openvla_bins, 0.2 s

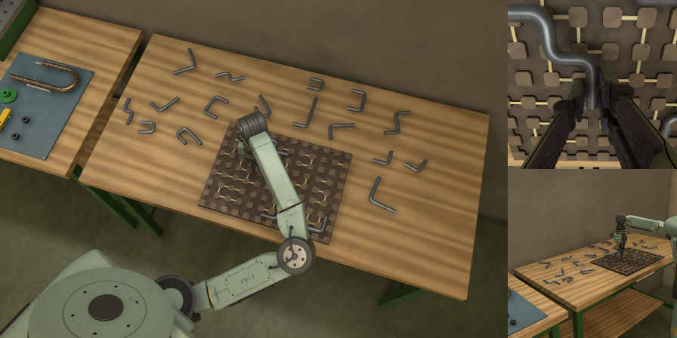R 3 -20 1383, 3 39 92, 95 27 -14, 13. Base. Camera 1332, -3 -39 -92

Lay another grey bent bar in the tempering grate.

149 128 133 128 128 128 1 128 128 128
